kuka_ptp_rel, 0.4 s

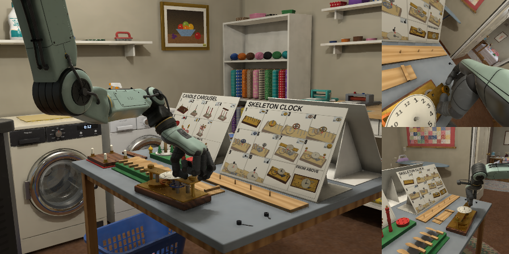R joints -3 5 81 -37 -87 90, 502 -98 74, -1 0 -100, 8 -100 0, 16, tips 22 32 129, 23 81 130, 8 52 89, -13 48 79. Torso joints 841. Base. Camera -456 -642 415, 86 49 -16, 49 -87 -3

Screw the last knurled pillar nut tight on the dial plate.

PTP_REL {A1 5.42, A2 -7.83, A3 8.96, A4 6.76, A5 19.29, A6 -31.11}
GRIP(15.6)
